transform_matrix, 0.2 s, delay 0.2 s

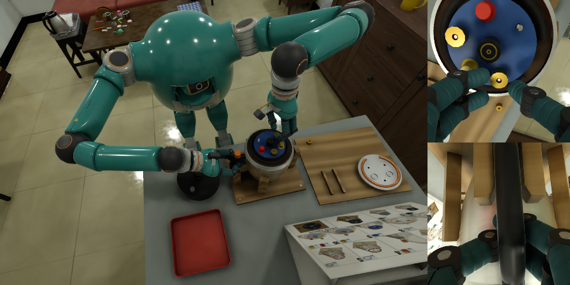R 486 97 131, 1 84 -54, -100 1 0, 0, tips 0 8 140, 12 3 143, -12 1 143. L 455 218 240, 5 2 -100, -96 -29 -5, 17, tips 0 17 146, 12 -16 146, -12 -16 146. Base. Camera 798 20 784, -54 1 -84, 19 97 -11
right matrix: -0.004 -1.000 0.013 0.486 -0.541 0.014 0.841 0.097 -0.841 -0.004 -0.541 0.131; gripper: 0.000; thumb: 0.000 0.008 0.140; index: 0.012 0.003 0.143; middle: -0.012 0.001 0.143
left matrix: 0.290 -0.956 0.046 0.455 -0.957 -0.290 0.020 0.218 -0.006 -0.050 -0.999 0.240; gripper: 0.017; thumb: 0.000 0.017 0.146; index: 0.012 -0.016 0.146; middle: -0.012 -0.016 0.146
base: 0.000 0.000 0.000

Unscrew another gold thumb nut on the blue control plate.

right matrix: -0.005 -1.000 0.013 0.486 -0.541 0.013 0.841 0.094 -0.841 -0.003 -0.541 0.132; thumb: 0.000 0.032 0.120; index: 0.012 -0.017 0.131; middle: -0.012 -0.020 0.130
left matrix: 0.291 -0.956 0.045 0.453 -0.957 -0.290 0.020 0.218 -0.006 -0.049 -0.999 0.218; gripper: 0.016; index: 0.012 -0.016 0.147; middle: -0.012 -0.016 0.147
